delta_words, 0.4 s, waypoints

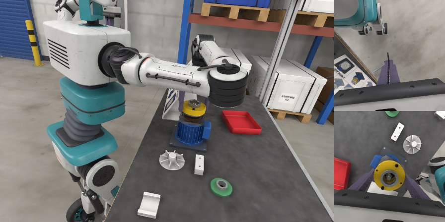R 141 369 724, -1 100 -1, -98 -1 -21, 99. L -294 196 1136, 0 100 0, -80 0 59, 4. Base. Camera 526, 4 48 88, 100 -8 0

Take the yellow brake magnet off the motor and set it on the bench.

R up 68 tipaway 0 close 10 L left 1 tipaway 0 close 3 B500500500
